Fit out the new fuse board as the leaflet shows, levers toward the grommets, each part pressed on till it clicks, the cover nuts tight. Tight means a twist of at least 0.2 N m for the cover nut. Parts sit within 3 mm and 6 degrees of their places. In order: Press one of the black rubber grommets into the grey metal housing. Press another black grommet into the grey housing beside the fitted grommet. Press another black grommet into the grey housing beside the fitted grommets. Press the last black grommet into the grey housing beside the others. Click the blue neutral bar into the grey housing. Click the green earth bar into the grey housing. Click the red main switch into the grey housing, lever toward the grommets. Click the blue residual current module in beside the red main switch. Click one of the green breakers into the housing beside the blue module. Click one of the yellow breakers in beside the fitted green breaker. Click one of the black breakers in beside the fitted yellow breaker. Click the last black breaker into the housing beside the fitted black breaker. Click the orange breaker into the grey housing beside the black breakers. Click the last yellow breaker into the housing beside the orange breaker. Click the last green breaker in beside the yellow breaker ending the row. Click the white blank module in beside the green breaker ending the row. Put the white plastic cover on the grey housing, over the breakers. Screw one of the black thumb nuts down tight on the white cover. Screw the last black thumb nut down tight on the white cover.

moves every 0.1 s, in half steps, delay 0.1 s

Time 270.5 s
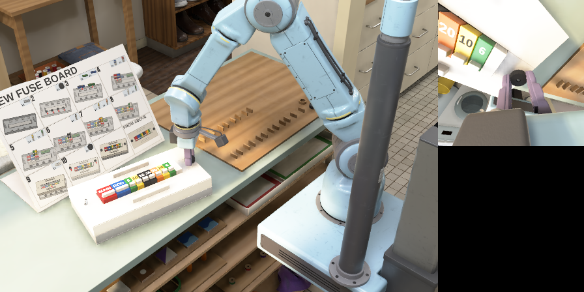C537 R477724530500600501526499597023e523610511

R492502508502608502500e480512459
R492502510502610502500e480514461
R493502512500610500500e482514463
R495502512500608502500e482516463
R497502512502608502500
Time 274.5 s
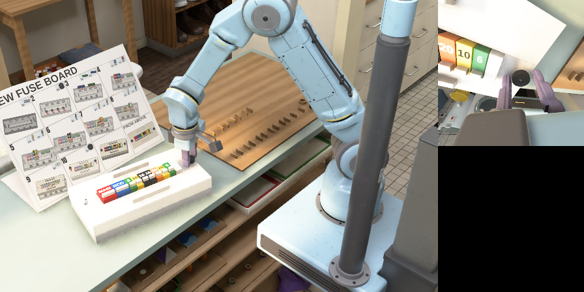C537 R477725529500600501529499596033e522610509

R514500501500398498500e515494525
R514500503500396498500e513494527
R512500505500400500500e515494531
R510500506500418500500
R506500506500440500500
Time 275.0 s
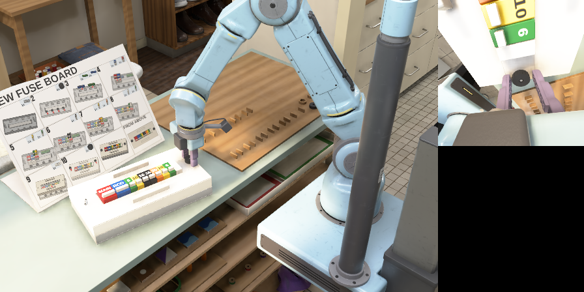C537 R480725530500600501439499579033e526609517

R500500504500470500500
R498500506500490500467
R496500504
hold
hold
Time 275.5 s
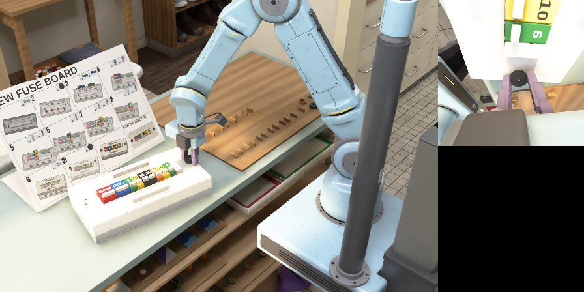C537 R480725531500600501424499565024e527609520

hold
hold
hold
hold
R498500498500522500500
R496500498500548500500
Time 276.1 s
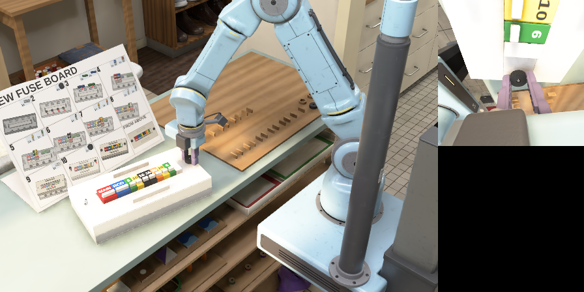C537 R480725531500600501426499567023e527609520

R494500496500574502500
R490500496500594502500
R490500498500600502500
R488500499500602502500
R488500501500606502500
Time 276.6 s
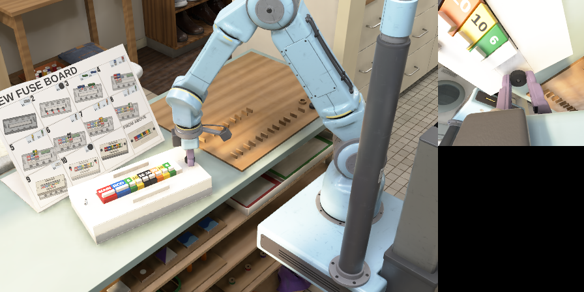C537 R478725530500600501495499600023e524609514

R490500504502604502500
R490500506502604502500e484510461
R492500508500604502500e482510461
R494500510500604502500
R495500512502602502500
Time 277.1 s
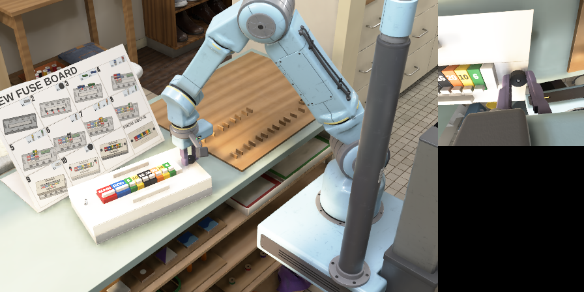C537 R476725531500600501580499559023e520612504

R497500512502604502500
R499500512502602502500
R501500512502604502500
R503500512502602502500
R505500512502602502500
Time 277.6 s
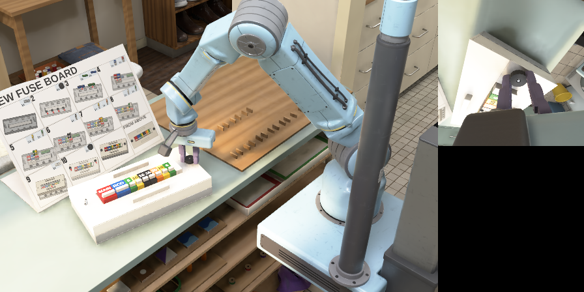C537 R475725533501600501594500466023e515615495

R508500510502604502500
R508500508502604502500
R510500506502602502500e482528449
R510500504502602502500
R512500503504604502500
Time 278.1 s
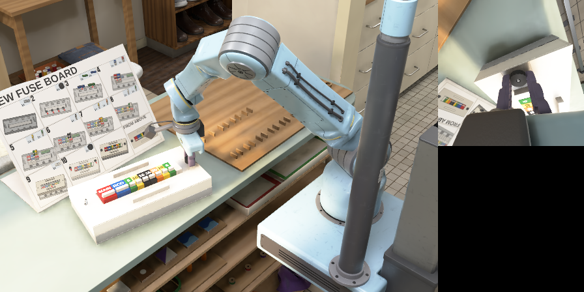C537 R477725535501600500524500403023e511621484

R510500500504604502500
R510500498502600502500
R508500498502582502500
R504500498502558502500
R502500500502532500500
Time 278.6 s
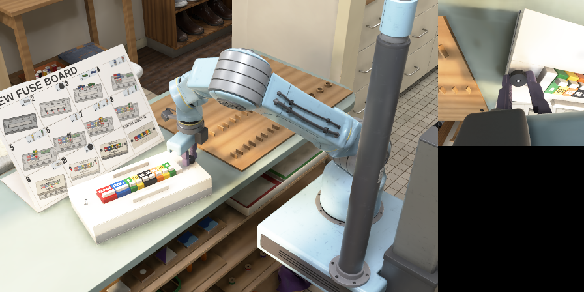C537 R480725535500600500441500419023e506631472

hold
hold
R500500502502498500514
R500500502502498500510
hold
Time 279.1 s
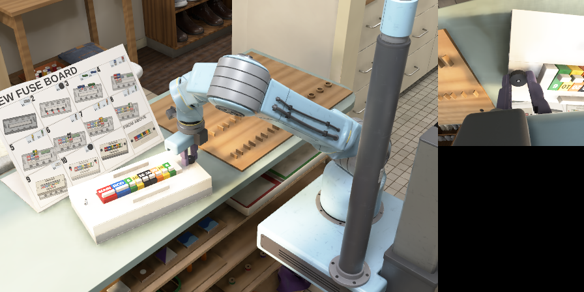C537 R480725535500600501434501425025e505633470

hold
hold
R504500502
R506500504500496500500
R502500506500478500500
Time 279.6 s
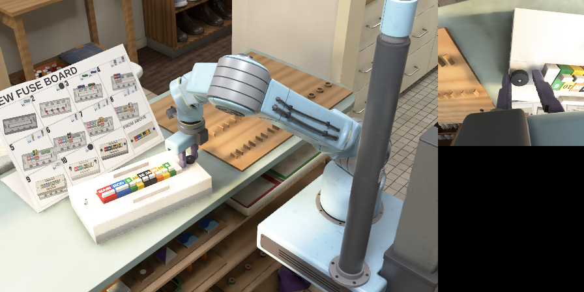C537 R480725535500600501435501424033e505633470

R496500506500456500500
R490500506500430500500
R488500503500406498500
R486498501500396498500
R486498499500396498500
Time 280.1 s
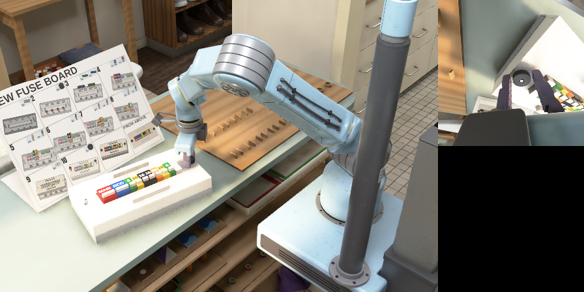C537 R478725536500600501490501401033e508627477

R486500497500396498500
R486500493500398498500
R488500491498398498500
R490500490498398498500
R492500490500398498500
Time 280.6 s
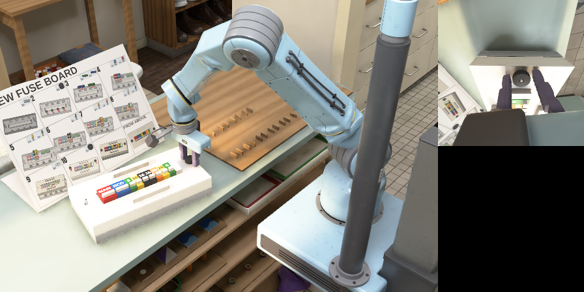C537 R475725535500600501577500437033e513619490

R497500486500398500500
R499500486500396500500
R501500486500398498500
R503500486500398498500e515488525
R507500486500396498500
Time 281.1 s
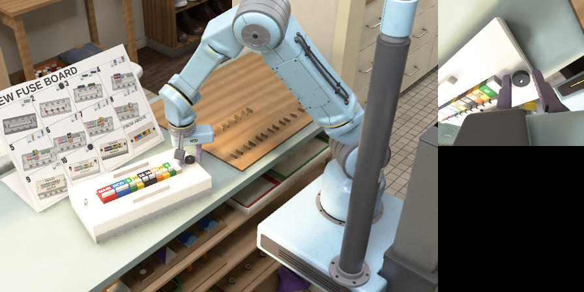C537 R474725531500600501596500529033e517614500

R509500488500398498500
R510500490500396498500
R512500493500398500500
R514498495500398500500
R514500499500398498500
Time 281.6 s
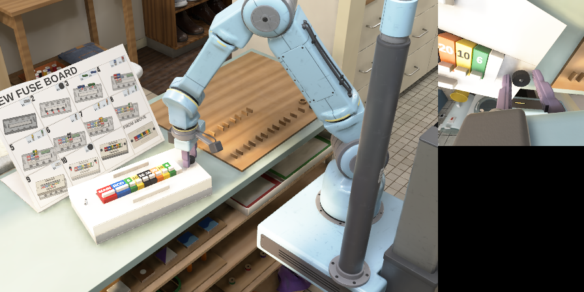C537 R477725529500600501529499596033e522611508

R514500501500398498500
R514500503498396500500
R514500505500402500500
R510500506500420500500e509498520
R506500504500440498500
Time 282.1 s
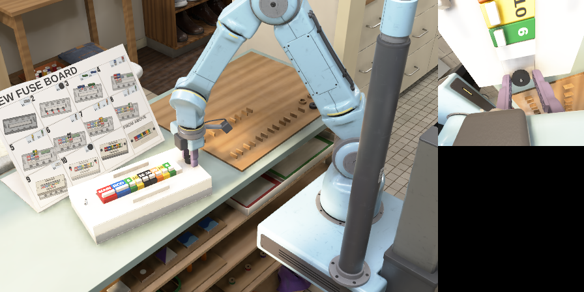C537 R480725530500600501439499579033e526609518

R500500506500468500500
R496500506500490500467
hold
hold
R500500500
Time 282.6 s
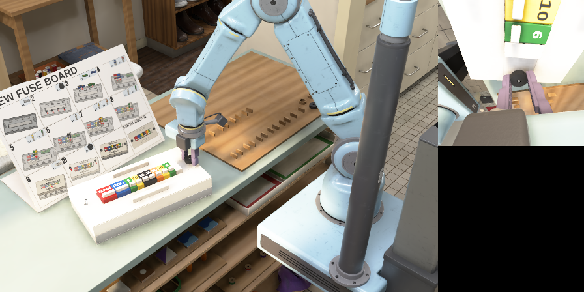C537 R480725531500600501424499565024e527609520

hold
hold
hold
hold
R498500498500522500500
R496500498500548500500
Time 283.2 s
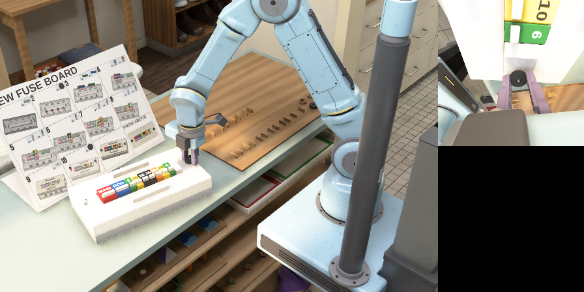C537 R480725531500600501426499567023e527609520

R494500496500574500500
R492500498500592502500
R490500498500602502500
R490500500500604502500
R490500502500604502500
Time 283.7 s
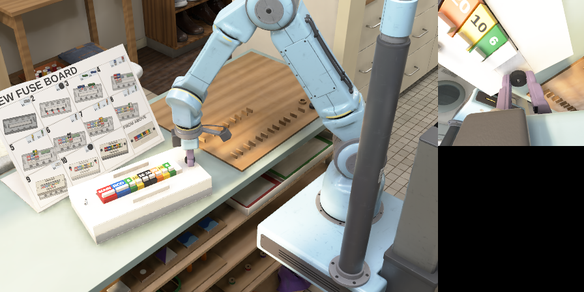C537 R478725530500600501495499600023e524609514

R490500504502604502500
R492500506502604502500
R492500508502604502500
R494500510502604502500e482512461
R496500510502602502500e482514459
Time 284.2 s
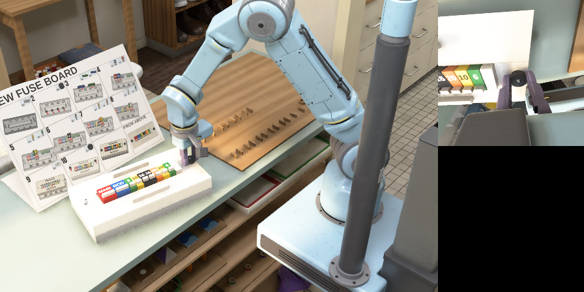C537 R476725531500600501581499559023e520612505

R497500512502602502500e484514463
R499500512502602502500e484514465
R501500512502602502500e484516463
R503500512502604502500e484518461
R506500510502604502500e484520459
